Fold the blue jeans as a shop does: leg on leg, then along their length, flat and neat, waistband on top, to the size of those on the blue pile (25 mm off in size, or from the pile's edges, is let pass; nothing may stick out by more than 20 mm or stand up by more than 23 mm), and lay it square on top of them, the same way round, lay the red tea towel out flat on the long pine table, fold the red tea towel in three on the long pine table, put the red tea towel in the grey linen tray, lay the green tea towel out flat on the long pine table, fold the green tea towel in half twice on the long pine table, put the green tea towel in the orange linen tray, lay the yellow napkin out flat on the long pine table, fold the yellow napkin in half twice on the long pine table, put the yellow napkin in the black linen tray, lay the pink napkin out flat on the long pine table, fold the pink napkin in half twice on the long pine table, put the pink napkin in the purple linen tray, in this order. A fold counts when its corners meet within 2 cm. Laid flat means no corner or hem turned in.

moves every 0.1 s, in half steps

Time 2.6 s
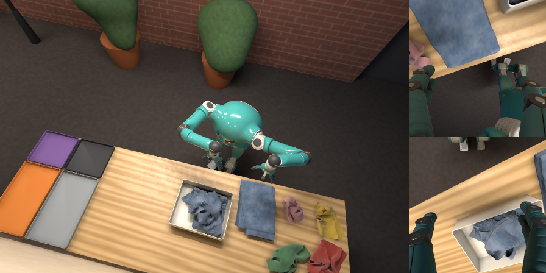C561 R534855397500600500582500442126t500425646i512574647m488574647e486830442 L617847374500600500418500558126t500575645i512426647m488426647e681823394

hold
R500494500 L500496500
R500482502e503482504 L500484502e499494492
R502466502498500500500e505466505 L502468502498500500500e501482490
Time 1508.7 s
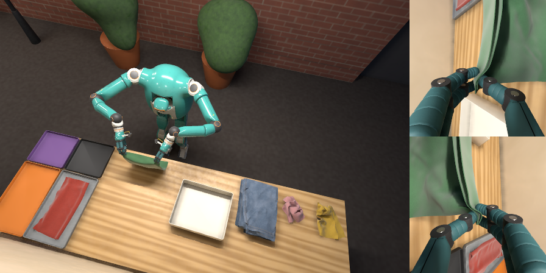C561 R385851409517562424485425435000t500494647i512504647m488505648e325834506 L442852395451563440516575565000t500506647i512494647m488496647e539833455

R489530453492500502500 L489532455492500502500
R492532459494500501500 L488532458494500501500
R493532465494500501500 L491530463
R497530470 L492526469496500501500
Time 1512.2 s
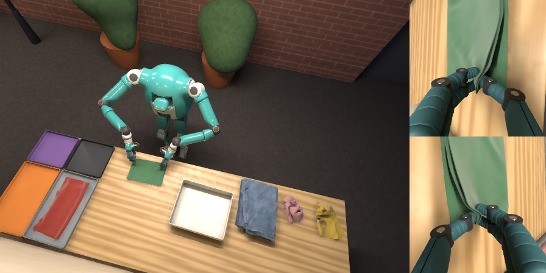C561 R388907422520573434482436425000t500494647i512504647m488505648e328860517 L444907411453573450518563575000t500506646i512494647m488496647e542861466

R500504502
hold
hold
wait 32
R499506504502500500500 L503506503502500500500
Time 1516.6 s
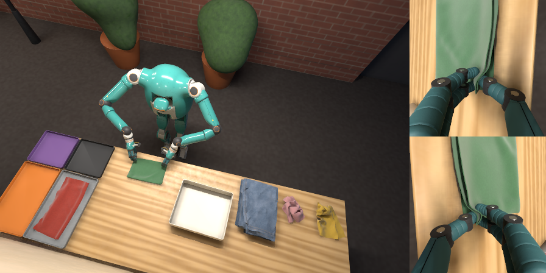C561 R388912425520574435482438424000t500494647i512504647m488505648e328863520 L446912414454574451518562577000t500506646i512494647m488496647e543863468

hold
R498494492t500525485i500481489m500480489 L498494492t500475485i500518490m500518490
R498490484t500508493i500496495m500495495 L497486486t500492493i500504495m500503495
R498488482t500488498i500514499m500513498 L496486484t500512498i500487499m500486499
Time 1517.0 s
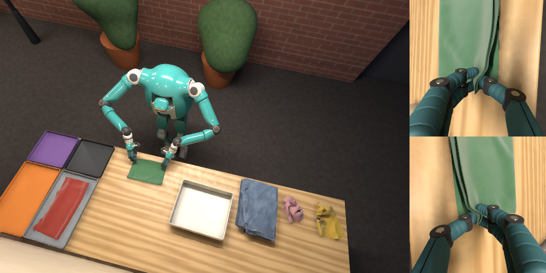C561 R388911423520574435482438424000t500494645i512505646m488506647e328862518 L445911412454574451518562576000t500506645i512493646m488494646e542862467

R497492488t500480499i500519499m500518499 L499492486t500520500i500482500m500481500
R497494497t500478501i500522501m500521501 L501496496t500522501i500480501m500479501
R499498506t500487501i500513501m500512501 L501498506t500512501i500489501m500488501
R502500516t500496500i500505500m500504500 L503500514i500496500m500496500
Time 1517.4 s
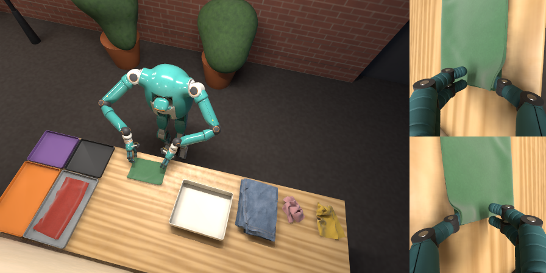C561 R388910423520574435482438424035t500473645i512525647m488525647e328861518 L446910412454574451518562576035t500527646i512475647m488475647e542861467

R501502522 L504500517t500499500
R503500522t500501500i500499500 L505500521
R506500523 L506500525
R506496525 L507494527
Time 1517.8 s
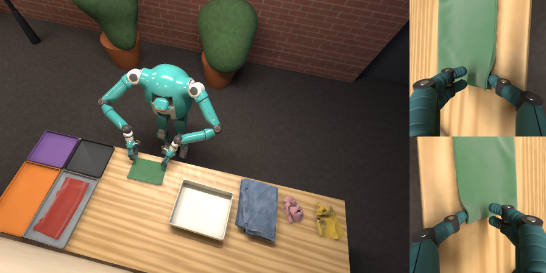C561 R389910428520574435482438424034t500474645i512525647m488525647e327862521 L447910417454574451518562577034t500526646i512475647m488475647e545862469

R505490528 L507488529
R505488528 L508486531
R506488525 L507488527
R504492516 L504492516
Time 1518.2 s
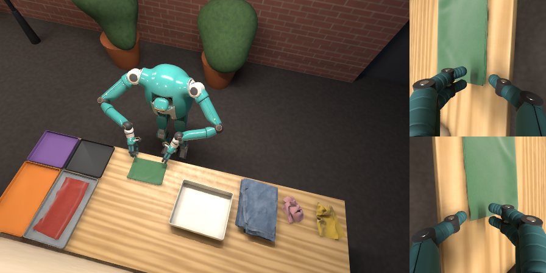C561 R390908434520574435482438424033t500474645i512525647m488525647e325861524 L448907423454574451518562576034t500526646i512475647m488475647e548862470

hold
L500500500
hold
Rt500496500i500504500m500504500 Lt500504500i500496500m500496500
R503496497503504497500t500487500i500513500m500513500 L500498500t500512500i500488500m500488500
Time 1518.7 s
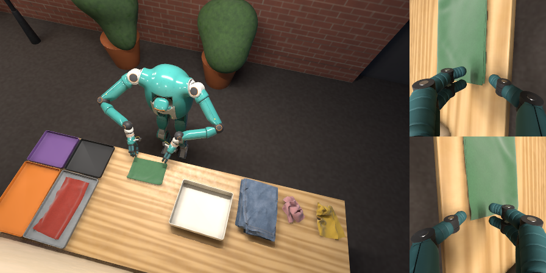C561 R390908434520574436482438424037t500472645i512526647m488527647e325861524 L448907423454574451518562577037t500527646i512473647m488473647e548861470

R505490495505508495500t500479500i500521500m500521500 L502498500t500516500i500485500m500484500
R506484490509512494500t500475500i500526500m500525500 L506496499
R507482486512518491500m500519500 L508494500m500493500
R508478484516522488500 L511490501
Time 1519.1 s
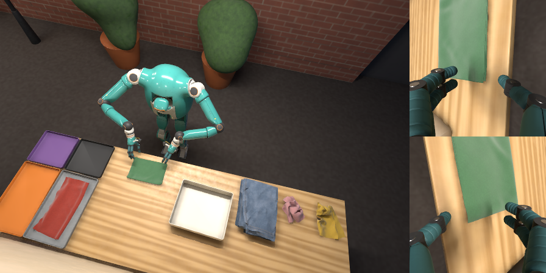C561 R391904432518577439469446422088t500447646i512552647m488552647e326861520 L450906423454574451518562576065t500542646i512460647m488460647e549860471

R510476481519526485500 L511490501
R510476481519528485500 L513490501i500499500
R510478481519528485500e528502464 L515492502
R512482481519528485500 L513494503
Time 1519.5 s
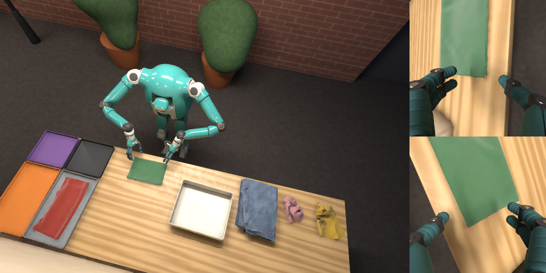C561 R393899428515584447448462424092t500445645i512554647m488554647e331860512 L453904423454574451518562576066t500542646i512460647m488459647e552858471

R514486482519528485500 L513496501
R514492480518530487500 L515498501
R514496480516530490500 L513498501
R516498480515532492500 L511498503
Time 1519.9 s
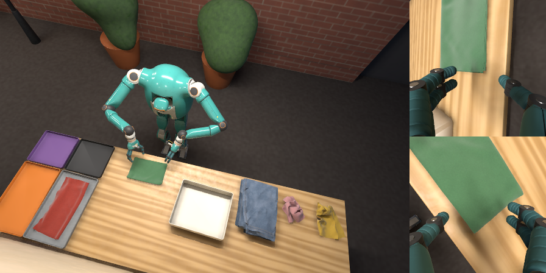C561 R396898424512589456429477434092t500445645i512554647m488554647e338860505 L455903424454574451518562577066t500542646i512459647m488459647e554857473

R517500477511534493500 L511498503
R517502477511534493500 L509500504
R517502477511534495500 L509502504
R521502476511534495500 L509500504
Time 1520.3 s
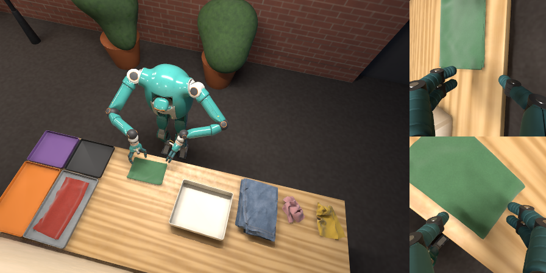C561 R400898419506592461413485453092t500445645i512554647m488554647e347860497 L457903425454574451518562576066t500542646i512459647m488459647e556856474

R523502478511534495500 L510500506
R521502478511536495500e551500471 L508500506
R519500479511536493500 L508500506
R521504478511534493500 L507500504
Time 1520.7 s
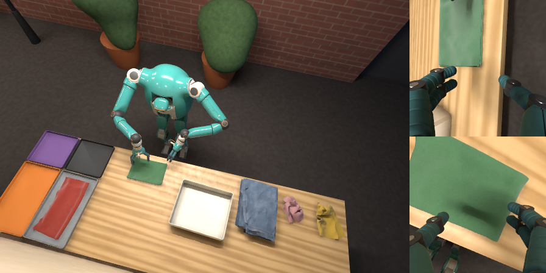C561 R404899414501595469403493477092t500445645i512554647m488554647e358860491 L459903426454574451518562576066t500542646i512459647m488459647e558855475

R523506478511534495500 L507500504
R524508480513534495500 L510502506
R524508480511534493500 L514502507
R524510480511534493500 L514500507
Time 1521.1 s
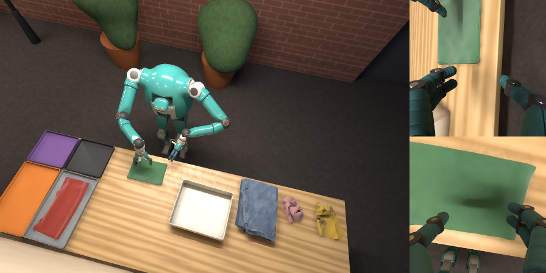C561 R409901410498597478400499502092t500445645i512554647m488554647e368857485 L462903427454574451518562577066t500542646i512459647m488459647e560854477

R524516480511532495500 L514498507
R520532483507526496500 L516500506
R517548486504520499500 L517504504
R512548489502514500500 L513504503
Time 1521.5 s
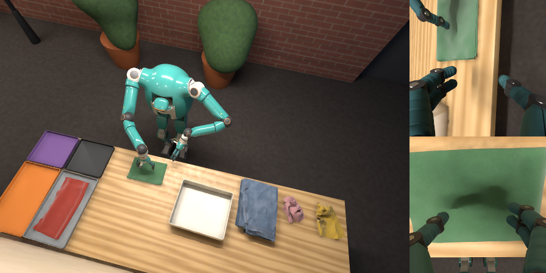C561 R414909407497599484402500520092t500445645i512554647m488554647e379855482 L465904428454574451518562577066t500542646i512459647m488459647e563852479

R508534492500508500500 L509502504
R503520497500504500500 L505502503
hold
hold
hold
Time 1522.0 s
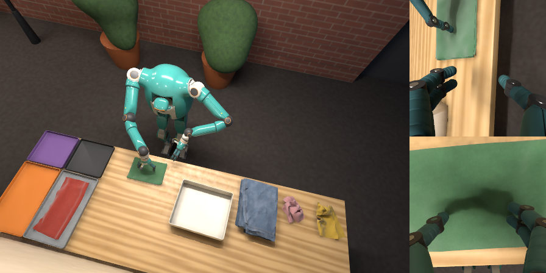C561 R414912406496599484403500523092t500445645i512554647m488554647e382855482 L466904429454574451518562576066t500542646i512459647m488459647e564852480

L500500500
R500502498
R500504498
R500504500
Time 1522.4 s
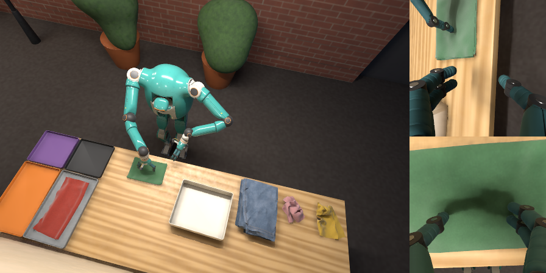C561 R414913406496599484403500523092t500445645i512554647m488554647e382855482 L466904429454574451518562577066t500542646i512459647m488459647e564852480

R500504500
R500504500
R500504500
hold
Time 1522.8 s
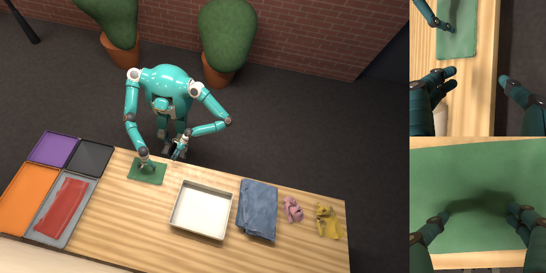C561 R414914406496599484403500523092t500445645i512554647m488554647e383855482 L466904429454574451518562577066t500542646i512459647m488459647e564852480

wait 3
R500502498
R500504498
R500504500
R500504500
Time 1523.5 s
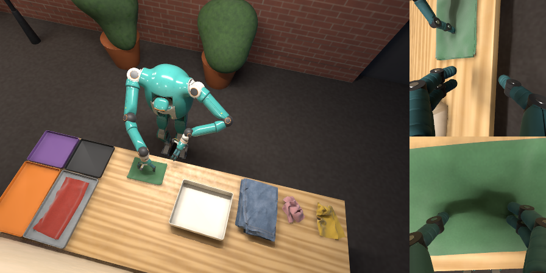C561 R414914406496599484403500523092t500445645i512554647m488554647e383855482 L466904429454574451518562577066t500542646i512459647m488459647e564852480

R500504500
R500504500
hold
hold
hold
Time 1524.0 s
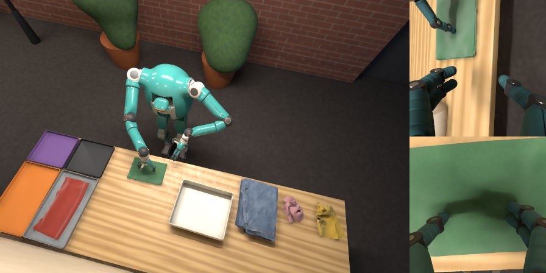C561 R414915406496599484403500523092t500445645i512554647m488554647e383855482 L466904429454574451518562577066t500542646i512459647m488459647e564852480

R500504498500496498500
R500504498500490498500
R498504499500484500500
R497502497500480500500m500499500
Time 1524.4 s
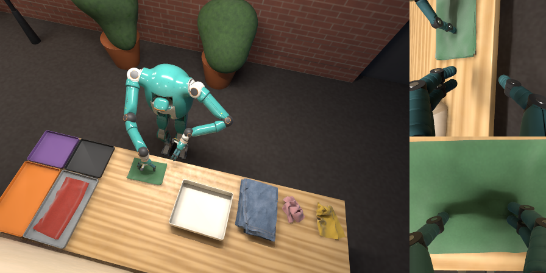C561 R414915405497599484401499514092t500445645i512554647m488555646e383855482 L466904429454574451518562577066t500542646i512459647m488459647e564852480

R495502497500476498500
R495504497500474498500
R497504497500474498500
R497502497500474498500
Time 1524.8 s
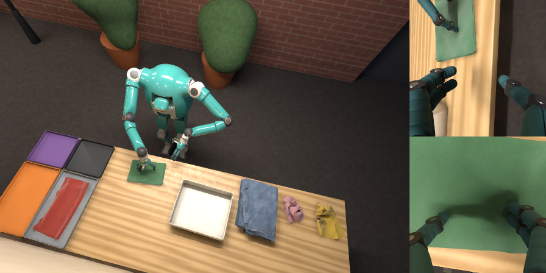C561 R414915405500599484400499496092t500445645i512554647m488554646e381855481 L466904429454574451518562576066t500542646i512459647m488459647e564852480

R498502499500474498500
R498504499500472498500
R498504499500472498500
R498504499500474498500
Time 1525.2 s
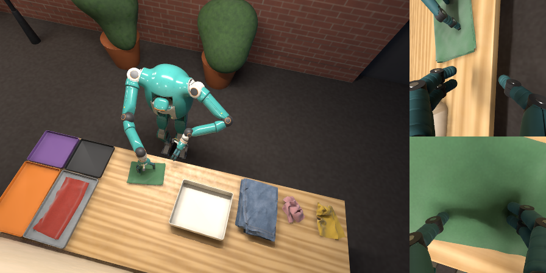C561 R413915405503599484403500476092t500445645i512554647m488554646e380854481 L466904429454574451518562576066t500542646i512459647m488459647e564852480

R498504499500474498500
R498504499501474498500m500500501
R498504499501472498500
R498504500500472498500
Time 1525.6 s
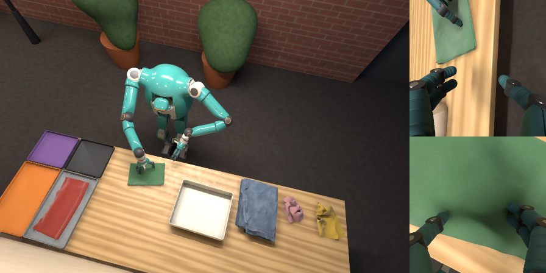C561 R413915405507599486409500458092t500445645i512554647m488554647e379853481 L466904429454574451518562576066t500542646i512459647m488459647e564852480

R496504501500474500500
R496504501500474500500
R498504499501472498500
R498504499501472498500
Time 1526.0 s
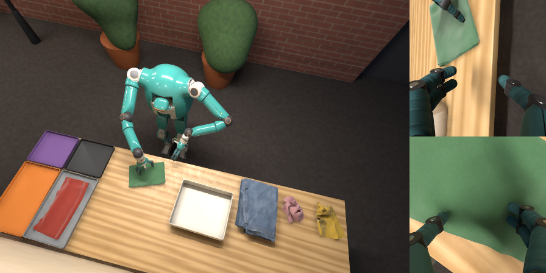C561 R412915405509599487419500441092t500445645i512554647m488554647e378852481 L466904429454574451518562576066t500542646i512459647m488459647e564852480

R498504500500474498500
R498506500500474498500t500499500
R498504500501472498500
R500504500502472500500
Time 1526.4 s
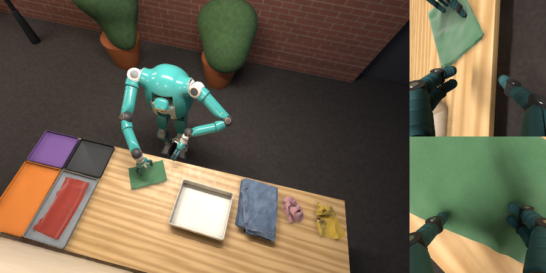C561 R412915405512599489432500426092t500445646i512554647m488554647e378851481 L466904429454574451518562576066t500542646i512459647m488459647e564852480

R500504502502474500500
R501504504501474498500
R501504504500472498500m500499500
R501506506500472500500
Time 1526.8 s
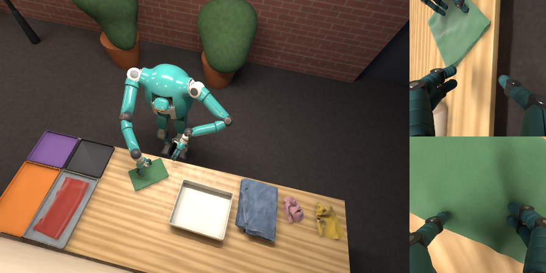C561 R412915405513599491448499415093t500445646i512554647m488555647e378851480 L466904429454574451518562576066t500542646i512459647m488459647e564852480

R502504508502472500500
R502504508502472500500
R502504510502474500500
R502504510502476500500
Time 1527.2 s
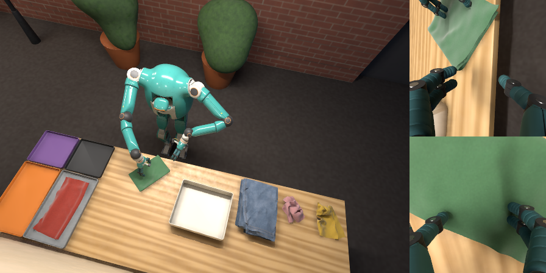C561 R412915407515599494465499406093t500445646i512554647m488555646e377850480 L466904429454574451518562577066t500542646i512459647m488459647e564852480

R502504510501478498500
R504504507501482498500
R503504505502486500500
Rm500498501
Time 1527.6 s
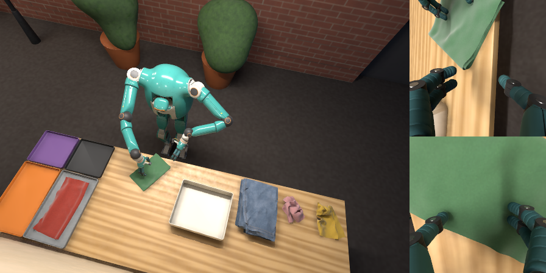C561 R412915408515599496476500403093t500445646i512554647m488555646e377850480 L466904429454574451518562576066t500542646i512459647m488459647e564852480

R503504503500496500500m500497501
hold
R500504502m500497500
hold
R500498500
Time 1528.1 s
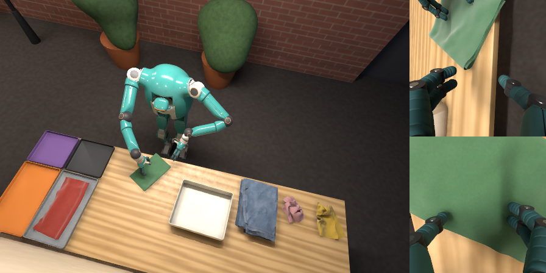C561 R413915408515599495477499403092t500445645i512554647m488554647e377850480 L466904429454574451518562576066t500542646i512459647m488459647e564852480

R500486500502500500500
R500478500502504500500
R502478500500508500500m500501500
R508486498500516502500
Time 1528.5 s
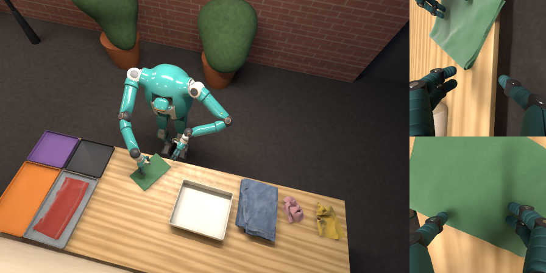C561 R413911408515599496474500403092t500444646i512554647m488553647e376849480 L466904429454574451518562576066t500542646i512459647m488459647e564852480

R514494499500524502500
R518498500501528504500
R520500499501528504500
R524498496501528504500
